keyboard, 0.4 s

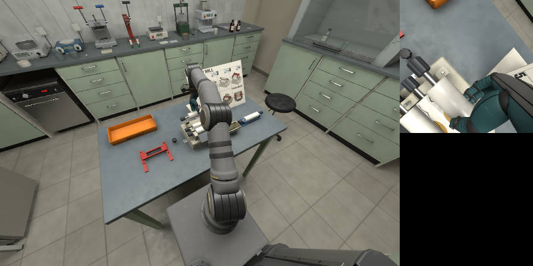R -15 494 565, 34 72 -61, -35 69 63, 29, tips 13 20 104, 17 61 105, 3 61 105. Base. Head -29 50. Camera 642, 0 76 65, 100 0 0

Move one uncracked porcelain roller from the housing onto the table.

> a74 f6 s22 i12 j7 x15
